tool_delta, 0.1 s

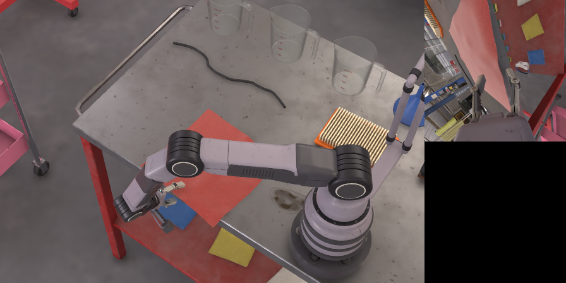R -107 1634 960, 53 64 56, -44 77 -47, 42. Camera 1656, 0 82 57, 100 1 0

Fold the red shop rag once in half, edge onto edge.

R500500506500500500485
